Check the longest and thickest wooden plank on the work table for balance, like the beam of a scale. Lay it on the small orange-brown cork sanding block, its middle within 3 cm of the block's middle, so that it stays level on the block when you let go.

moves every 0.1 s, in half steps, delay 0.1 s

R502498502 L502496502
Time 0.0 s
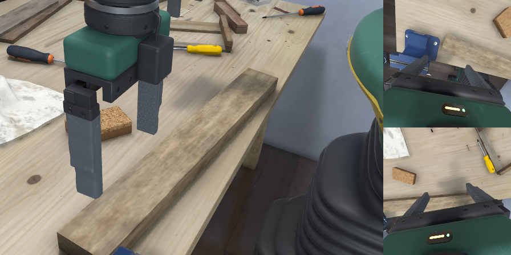C535 R506568453500600499540501591110e576467442 L489573336500600500539499592110e551457345

L507498512500494500500
L513500525500482500500
L521504547500470500500
L528510569500460500500
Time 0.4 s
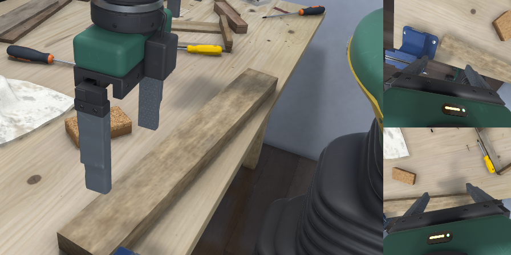C535 R506568453500600499540501591110e576467442 L491574342501600501527499596110e552456347

L533514584500454500500
L535516594500452500500
L539516598500454500500
R504496500 L541512596500454500500
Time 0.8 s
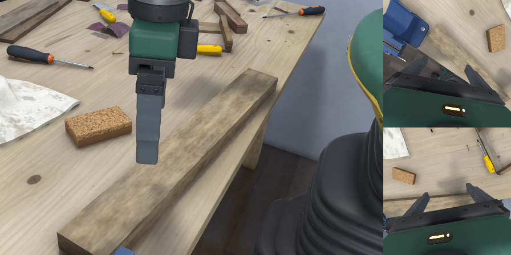C535 R506568453500600499540501591110e576467442 L498578361500600500493500600110e555455355

L541514594500452500500
L541520592500452500500
L541526592502452502500
L541530590502452502500
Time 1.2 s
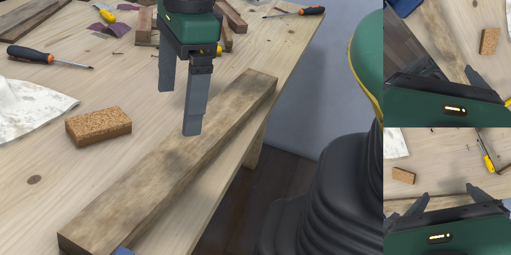C535 R506568453500600499540501591110e576466442 L507583381500600500459500591110e556456364

L539534588502452500500
L537538586502452500500
L532542574500454500500
L525544559500454500500
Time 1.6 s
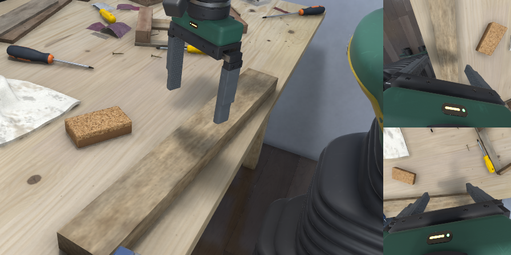C535 R506568453500600499540501591110e576466442 L513590396500600500433500574110e556459373

L516538539502458500500
L507530522502466502500
L504520508502480502500
L502508502502492500500
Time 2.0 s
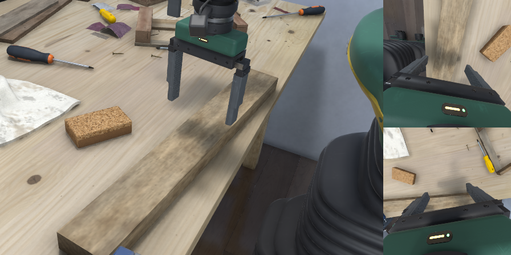C535 R506568453500600499540501591110e576466442 L516599404500600500414500552110e554465384

L502498498
L502496498500500500500
hold
hold
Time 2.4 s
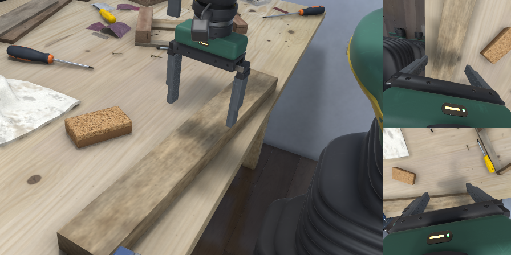C535 R506568453500600499540501591110e576466442 L516599404500600500414500551110e553465384

L502506498
L504522494
L505540490
L505554490
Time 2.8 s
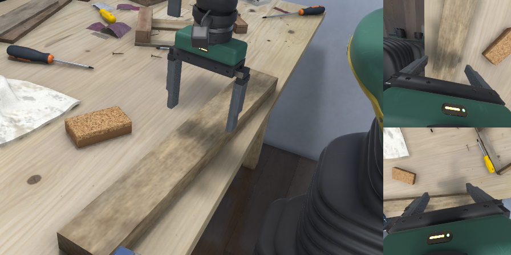C535 R506568453500600499540501591110e576466442 L517604403500600500414500551110e551467385

L506554492
L504546496
L502534498502500502500
L500524498
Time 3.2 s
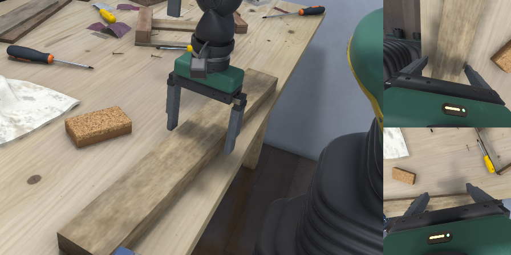C535 R506568453500600499540501591110e576466442 L517614402500600500414500551110e546473388

L502514498
hold
hold
L500496500500500500460
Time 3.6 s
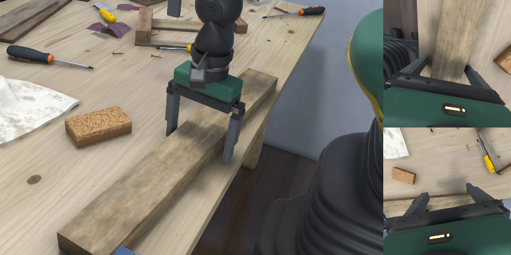C535 R506568453500600499540501591110e576466442 L517617402500600501414499551110e543476388

L500496500500500500460
L502498498500500500460
L502498498500500500471
hold
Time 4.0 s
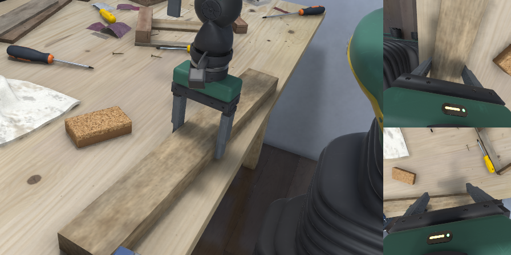C535 R506568453500600499540501591110e576466442 L517617402499600501414499551080e543476388

hold
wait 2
L502484500
L502468500
L502448502
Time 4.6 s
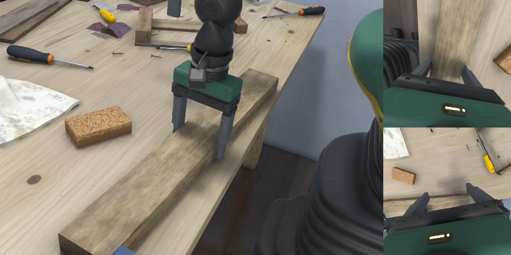C535 R506568453500600499540501591110e576466442 L517616402500600501414500551080e544474387

L504432502
L502438502
L502456502
L502476500
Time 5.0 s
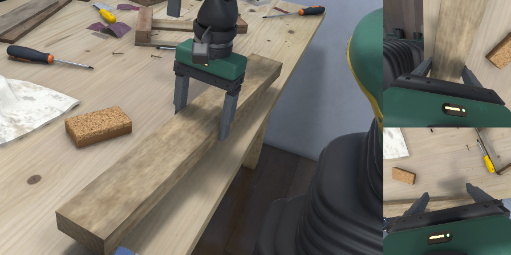C535 R506568453500600499540501591110e576466442 L517605402500600501414499551080e551467384

hold
hold
hold
hold
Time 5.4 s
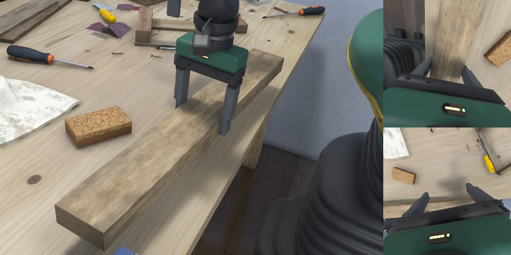C535 R506568453500600499540501591110e576466442 L517604402500600501414500551080e551467384

hold
L504490500
hold
L504490500
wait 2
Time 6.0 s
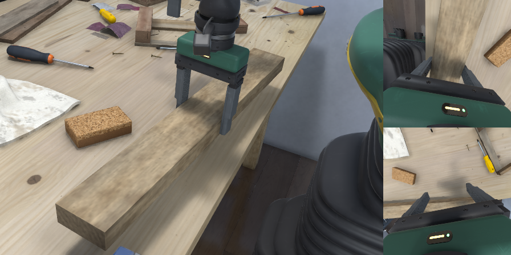C535 R506568453500600499540501591110e576466442 L517603402500600501414500551080e552466384

L488488503
L470484504
L448482505
L430482508
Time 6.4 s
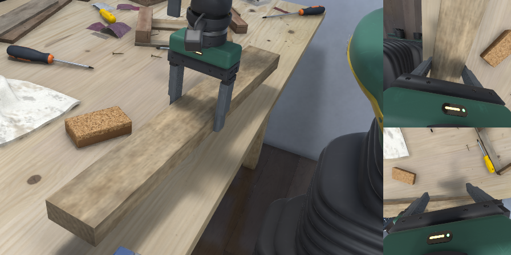C535 R506568453500600499540501591110e576466442 L513602403500600501414500551080e551467384

L414484511
L405486513498498504500
L399486513
L401486513
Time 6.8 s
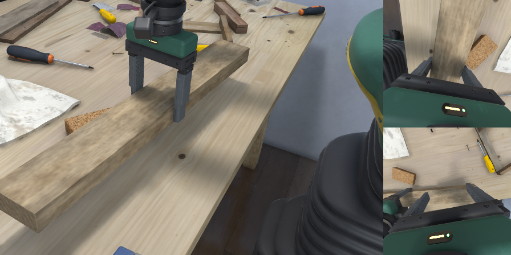C535 R506568453500600499540501591110e576466442 L491600406500600500414500551080e541475385

L400490511
L402496511
L424510510
L450524507
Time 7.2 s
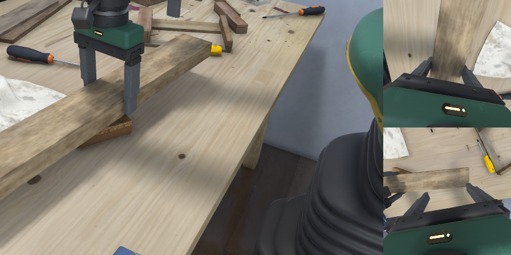C535 R506568453500600499540501591110e576466442 L471602408500600500414500551080e531488386

R504496500 L478526503
L496520500
L506512502
L508506502
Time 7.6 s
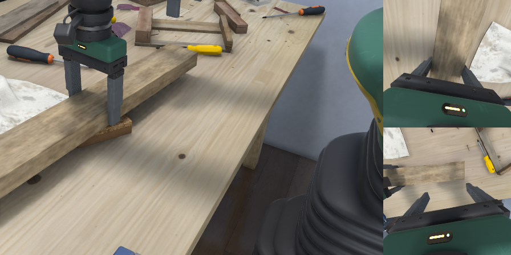C535 R506568453500600499540501591110e576466442 L468609408499600500414499550080e528493387

L504500502
hold
L504492500500500500500
hold
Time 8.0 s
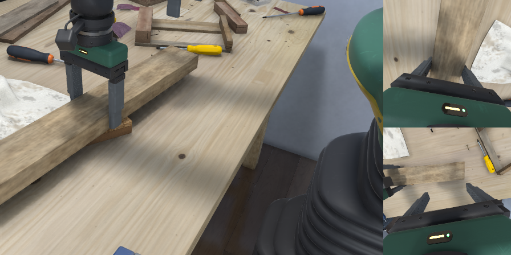C535 R506568453500600499540501591110e576466442 L468609408499600501414499551080e528494386

hold
L504498500
L504502500
L502492500
L504492500
hold
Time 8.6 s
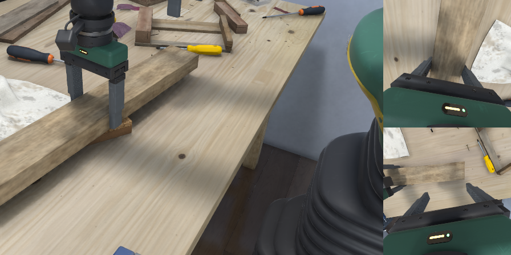C535 R506568453500600499540501591110e576466442 L468609408499600501414499551080e528494387

hold
hold
hold
L502492500500500500530
L504496500
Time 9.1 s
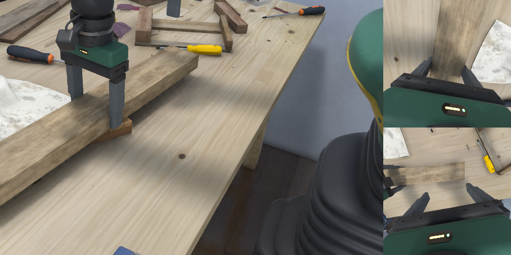C535 R506568453500600499540501591110e576466442 L468609408500600501414499551084e528494386

hold
hold
hold
L502488498
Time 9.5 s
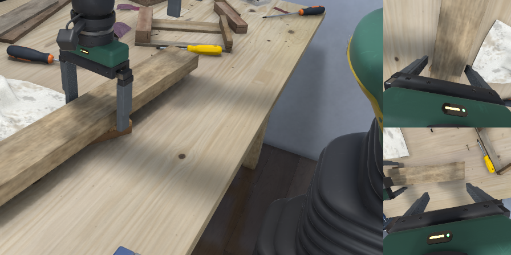C535 R506568453500600499540501591110e576466442 L469609408499600501414499551110e528494386

L502470498
L504446498
L508424496
L518406491
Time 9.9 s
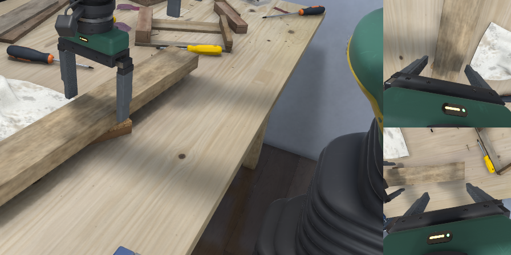C535 R506568453500600499540501591110e576466442 L469599408499600501414499551110e531487385

L531398486
L547406481
L561424473
L561448473
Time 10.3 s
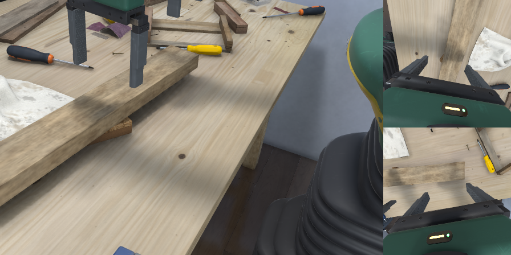C535 R506568453500600499540501591110e576466442 L476582405499600501414498550110e538475382

L549468479
L529484486
hold
hold
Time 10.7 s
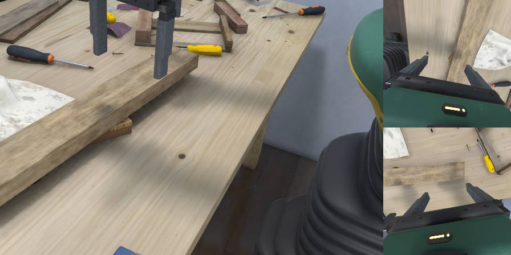C535 R506568453500600499540501591110e576467442 L484577401499600501414499551110e547466378

hold
hold
hold
hold
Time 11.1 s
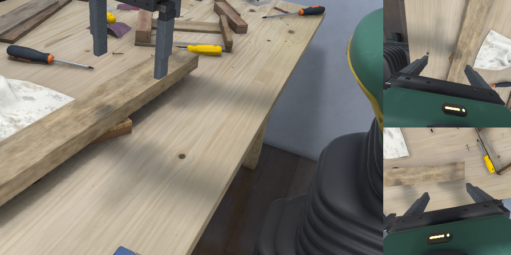C535 R506568453500600499540501591110e576467442 L484577401500600501414499551110e547466378

hold
hold
hold
hold
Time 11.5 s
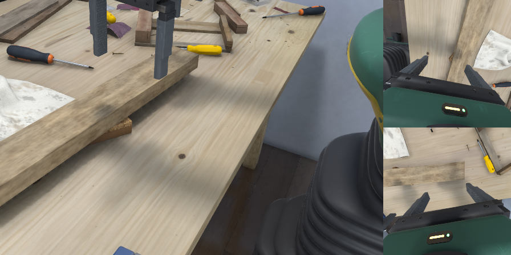C535 R506568453500600499540501591110e576466442 L484577401500600501414499551110e547466378

hold
hold
hold
hold
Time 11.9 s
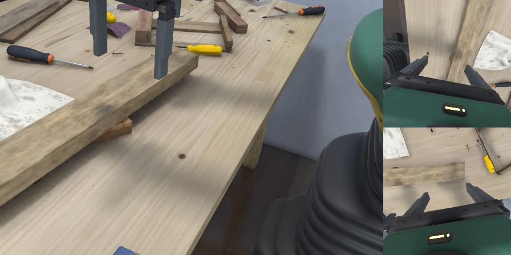C535 R506568453500600499540501591110e576466442 L484577401500600501414499551110e547466378

done
